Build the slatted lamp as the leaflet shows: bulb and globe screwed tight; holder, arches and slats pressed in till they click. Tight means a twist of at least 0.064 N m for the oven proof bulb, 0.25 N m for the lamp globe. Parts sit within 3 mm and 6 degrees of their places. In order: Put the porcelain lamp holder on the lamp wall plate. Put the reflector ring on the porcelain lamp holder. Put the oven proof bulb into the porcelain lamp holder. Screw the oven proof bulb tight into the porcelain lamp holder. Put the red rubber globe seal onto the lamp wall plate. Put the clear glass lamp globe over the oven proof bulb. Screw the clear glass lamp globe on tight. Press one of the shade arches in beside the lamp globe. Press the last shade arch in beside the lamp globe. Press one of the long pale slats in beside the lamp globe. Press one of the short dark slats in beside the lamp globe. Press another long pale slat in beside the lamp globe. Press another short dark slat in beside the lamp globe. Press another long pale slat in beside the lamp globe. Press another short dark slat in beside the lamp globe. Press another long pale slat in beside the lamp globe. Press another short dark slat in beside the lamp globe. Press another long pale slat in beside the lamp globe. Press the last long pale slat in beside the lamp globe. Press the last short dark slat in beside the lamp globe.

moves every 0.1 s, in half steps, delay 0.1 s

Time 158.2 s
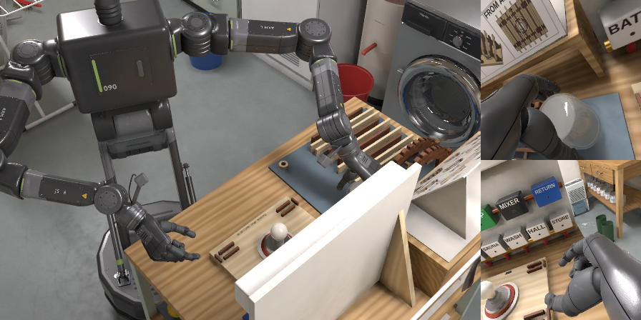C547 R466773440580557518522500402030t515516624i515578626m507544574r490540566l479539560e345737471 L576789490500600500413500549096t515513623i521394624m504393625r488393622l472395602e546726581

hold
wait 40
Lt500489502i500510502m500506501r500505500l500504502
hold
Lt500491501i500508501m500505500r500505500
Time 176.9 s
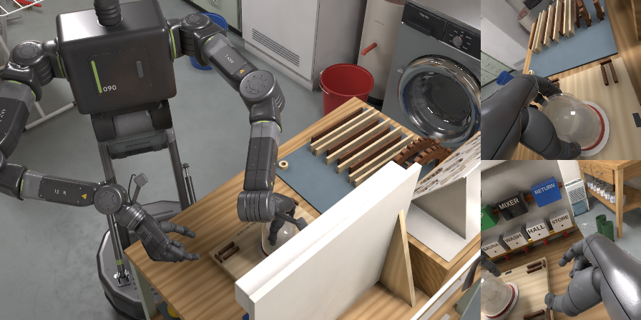C547 R466773440580557518522500402030t515516624i515578626m507544574r490540566l479539560e345737471 L519782458500600500453500412080t516498624i521403625m504402625r487407621l472410609e509717511

Lt500484500i500508501
L498498501500508500500m500506500r501504500
L497498502500520500500
L496498500499542498500
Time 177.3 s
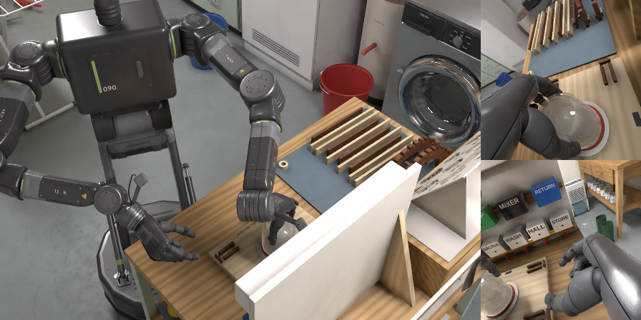C547 R466773440580557518522500402030t515516624i515578626m507544574r490540566l479539560e345737471 L519782458500600500450500413079t516497625i521404625m504402625r487407621l473410609e509717511

L496498500499566498500
L494500501500590500500e541464534
L494500501500606500500
L492498502500616500500
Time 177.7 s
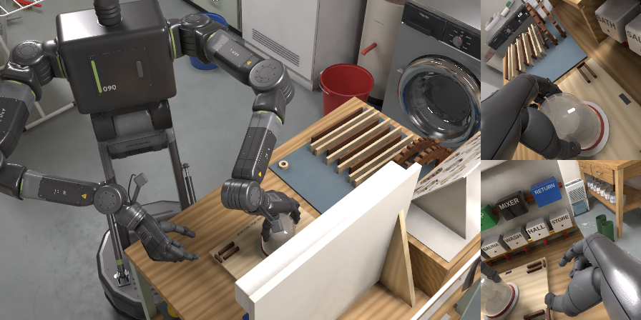C547 R466773440580557518522500402030t515516624i515578626m507544574r490540566l479539560e345737471 L519783458500600499416500446079t516497625i521404625m504403625r487408621l473410609e515713516

L493498504500622500500e559466563
L494498506500620500500e559470572
L496498505500620500500e563484581
L496498505500622500500
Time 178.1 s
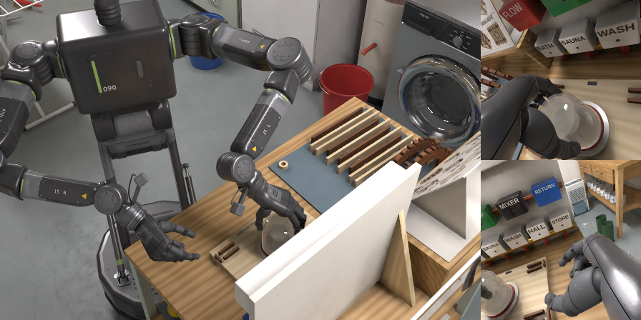C547 R466773440580557518522500402030t515516624i515578626m507544574r490540566l479539560e345737471 L518783459500600500403500524079t516497625i521404625m504403625r487408621l473410609e526706528

L497498507500622500500e558502593
L500498507498614501500
L500498507498602501500e533500571
L500500507498592501500
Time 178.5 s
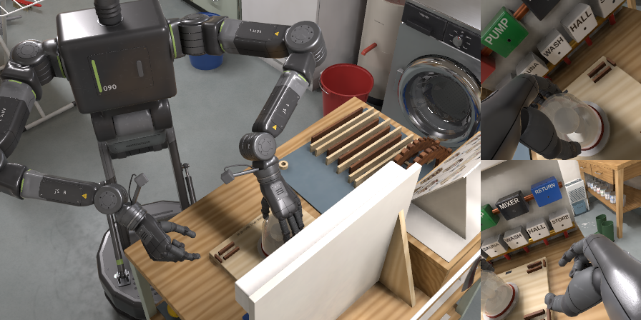C547 R466773440580557518522500402030t515516624i515578626m507544574r490540566l479539560e345737471 L518783459499600500450499587079t516497625i521404625m504403625r488408621l473410609e537706546

L500500504500580500500t498484500i499508501m501505500e512490535
L500500504501570502500
L502500503500564500500e507516512
L502500503500564500500e513544518
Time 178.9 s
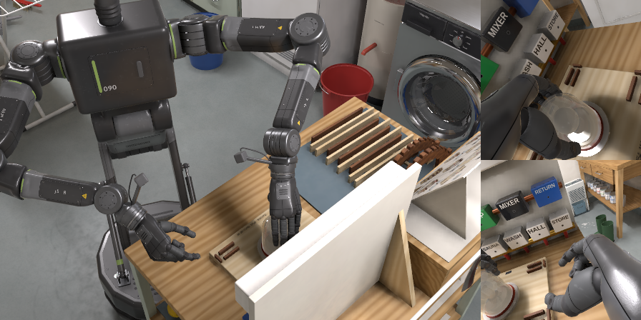C547 R466773440580557518522500402030t515516624i515578626m507544574r490540566l479539560e345737471 L518783460499600501502499600079t515497625i521404625m504403625r488408621l473410609e540704553

L502500503500564500500e512564509
Re502498499 L504500502500566500500e505566501
L504500502500568500500e500564493
L504500502500576500500e492560475
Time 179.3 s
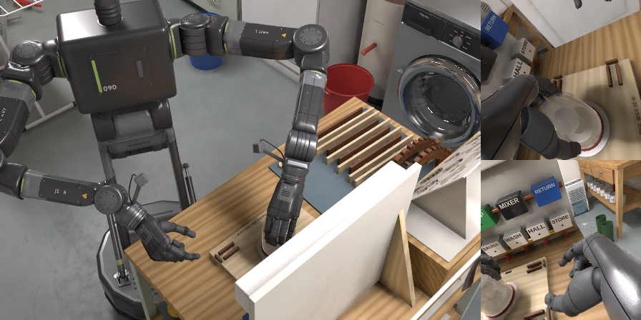C547 R466773440580557518522500402030t515516624i515578626m507544574r490540566l479539560e345737471 L518783460500600501544500590079t516497625i521404625m504403625r488408621l473410609e542715556

L504500502500590500500
L505500501500604500500
L505500501500614500500
L504500500502620499500
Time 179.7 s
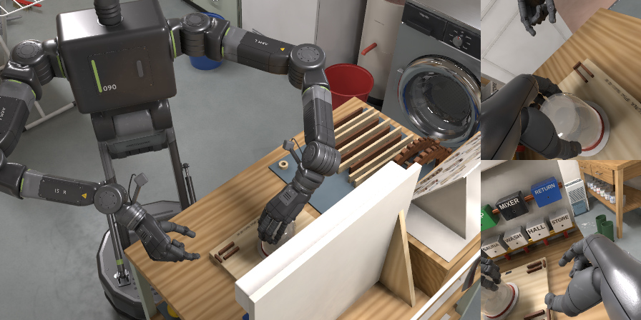C547 R466773440580557518522500402030t515516624i515578626m507544574r490540566l479539560e345736471 L519783460500600500588500547079t517497625i521404625m504403625r488408621l473410609e539724547

L504500500502620499500e410504369
L503500498502614499500
L502498496502594499500t496485499
L499498498502570499500
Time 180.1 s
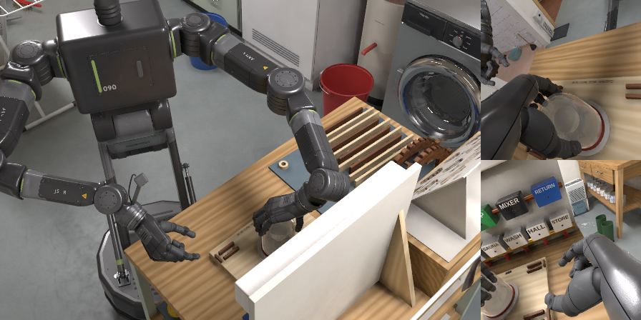C547 R466773440580557518522500402030t515516624i515578626m507544574r490540566l479539560e345737471 L520783460500600499596500472078t517496625i521403625m504402625r488407621l473409609e524726525

L498498501502538499500
hold
hold
hold
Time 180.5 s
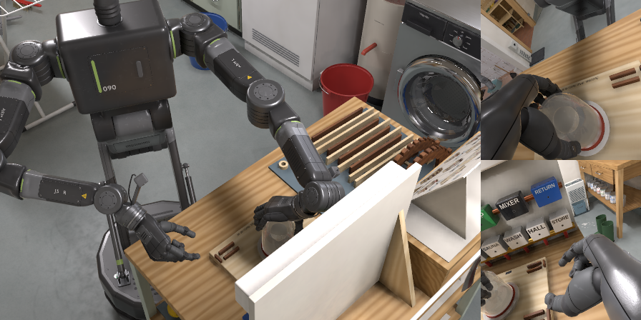C547 R466773440580557518522500402030t515516624i515578626m507544574r490540566l479539560e345737471 L520783460499600500587500450079t516496624i521403625m504402625r488407621l473409609e511726513

Lt497486500m500507501r500504501l500498499
Lt498493500i500504500m500503500r500502500l500499500
L497496502t501500500i500499500m500500499r500500499l500499500
Lt500501500m500499500r500499500
L497498502t500502500i500498500m500498500r500498500l500498499
L498498504501488497500t499502500i500498500m500498500r500498500l500497499
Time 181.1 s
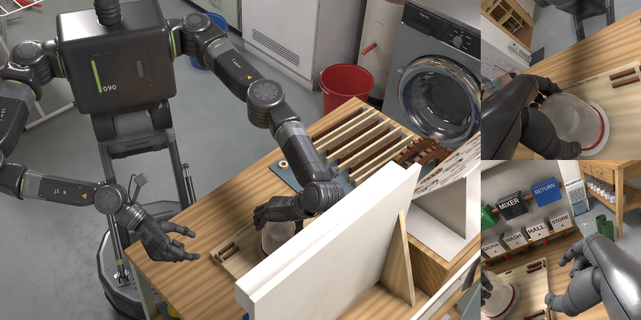C547 R466773440580557518522500402030t515516624i515578626m507544574r490540566l479539560e345737471 L520783460500600500587500450082t517497624i522401625m504400624r487406621l473409609e511726513

L496498505502470499500t499503500i500497500m500497500r500497500l500496498
L498496508500446500500t499512499i499496500m500494500r500493500l500492497
L498496508500426500500i499496499l500492497e586496581
L496496509500402500500m500497501r500494500l499493497
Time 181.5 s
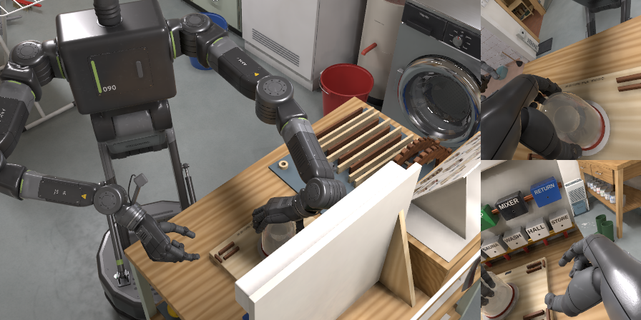C547 R466773440580557518522500402030t515516624i515578626m507544574r490540566l479539560e345737471 L519783460501600501594500467091t516503624i522397625m504396625r487402621l474407608e519726519

L492496507500386500500i500501500m500501501r500496500l499494497
L491498505498378501500l499496498e579492625
L492498502498380501500i500498499e559482611
L494498501498390501500e541472588
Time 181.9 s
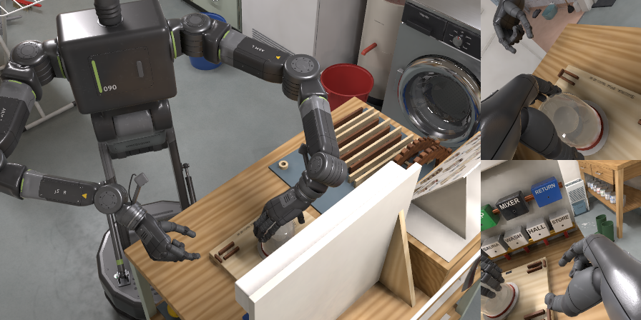C547 R466773440580557518522500402030t515516624i515578626m507544574r490540566l479539560e345737471 L519783460501600501593498536096t515510623i521398626m504395626r487395621l472398603e536725541

L496498500498404501500i499496499
L497500499498414501500
L495500499498420501500i499496499e509468527
L492496498499426498500
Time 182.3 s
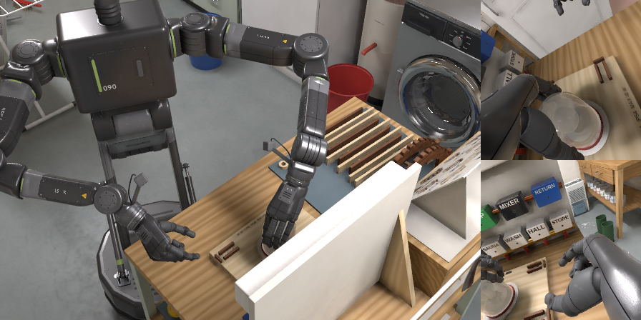C547 R466773440580557518522500402030t515516624i515578626m507544574r490540566l479539560e345736471 L519784461500600502550499587096t515510623i521396625m504395626r487395621l472397603e542720555

L492494498499426498500i501500500
L492496498500426500500i500501500e498480489
L493496497498424501500
L496496498500422500500
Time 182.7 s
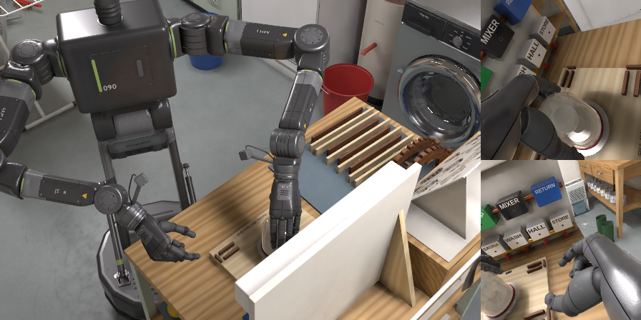C547 R466773440580557518522500402030t515516624i515578626m507544574r490540566l479539560e345736471 L518783460499600501502499600096t515510623i521395625m504395626r487395621l472397603e543715557

L498496497499410498500e484498454
L499496494499394498500
L499496494499382498500e460492410
L500496493500378500500
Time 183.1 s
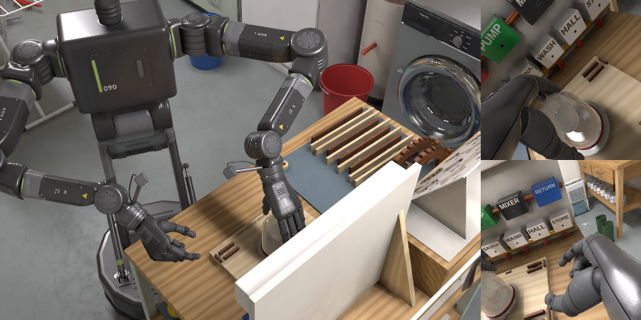C547 R466773440580557518522500402030t515516624i515578626m507544574r490540566l479539560e345737471 L518783459499600500445500583096t515510623i521396624m504395626r487395621l472397603e540714549

L501496495502376499500
L501498497502376499500e433510403
L500498500502376499500
L503498501502376499500
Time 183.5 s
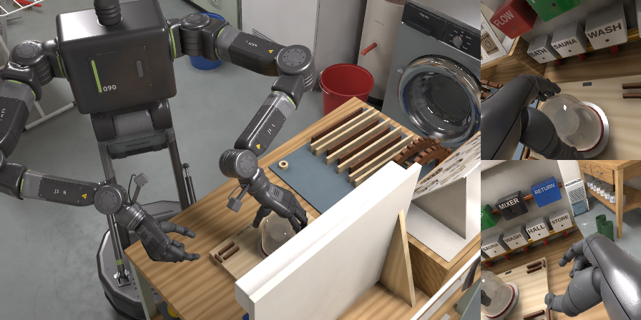C547 R466773440580557518522500402030t515516624i515578626m507544574r490540566l479539560e345736471 L519783458499600499401500516096t515510623i521396624m504395626r487395621l472397603e529715531

L502502503503378501500e431528432
L500500504501378502500e427510432
L499496503500392500500e429492444
L501492502500414500500
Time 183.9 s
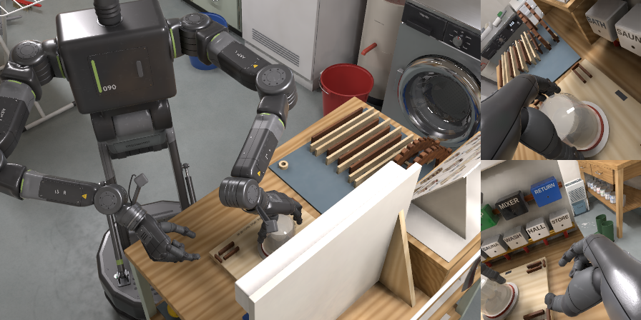C547 R466774440580557518522500402030t515516624i515578626m507544574r490540566l479539560e345737471 L519784459500600500422500438096t515510623i521396624m504395626r487395621l472397603e516718517

L501496502500446500500e461504474
hold
hold
L499496503500500500500
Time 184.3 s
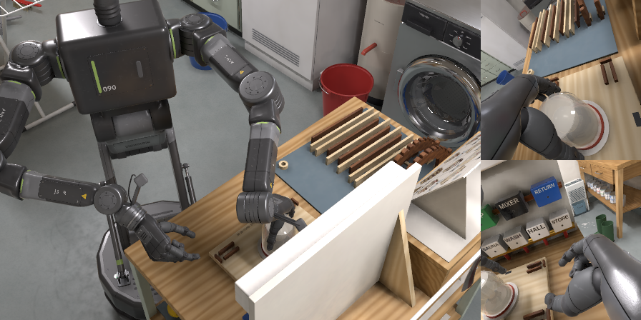C547 R466773440580557518522500402030t515516624i515578626m507544574r490540566l479539560e345737471 L519783458501600500454500411096t515510623i521396624m504395626r487395621l472397603e508718511

hold
hold
Lt500492501i500507501m500503500r500505500l500502501
L498496501t500491501i500509501m500504500r500506500l500503502
Lt500492501m500504500r500506500
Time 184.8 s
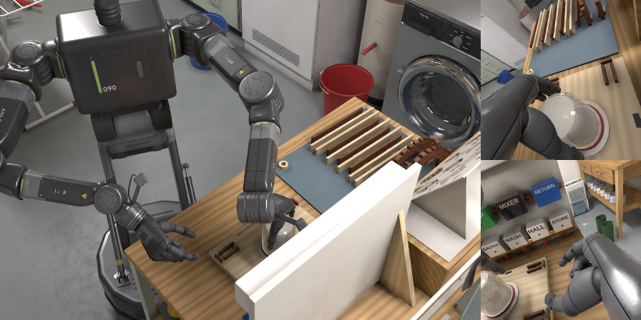C547 R466773440580557518522500402030t515516624i515578626m507544574r490540566l479539560e345737471 L519783458500600500454500411096t515509624i521398625m504396626r487396621l472398603e508718511

Lt499494500i500501500m500504500r500506500l500502501
Lt499495500m500504500r500506501l500504502
Lt500495500m500504500r500506501l500505502
Lt500494500m500499500r500506500l500505502
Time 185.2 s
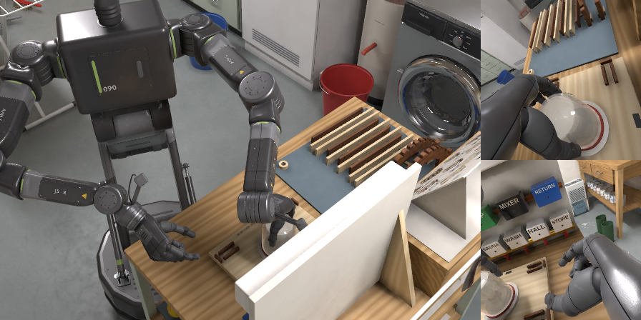C547 R466773440580557518522500402030t515516624i515578626m507544574r490540566l479539560e345737471 L519783458500600500454500411082t515499624i521402625m504401626r487405621l472402606e508718511

Lt500496501i500504501m500501500r501500500l500502501
Lt500490500i500507501m500503500r500501500
Lt500484500i500510501m500505500r500502500
hold
Lt500484500i500510501m500506500
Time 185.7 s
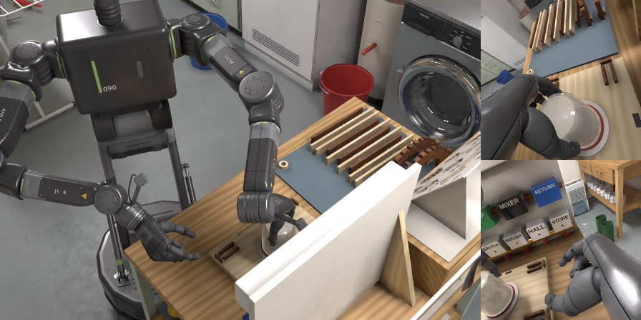C547 R466773440580557518522500402030t515516624i515578626m507544574r490540566l479539560e345737471 L519783458500600500454500411079t515496624i521403625m504401625r487406621l472406608e508718511

L498498504500504500500r501503500
L498498504500516500500
L497498502500532500500m500505500
L497498502500554500500
L496498500500576500500
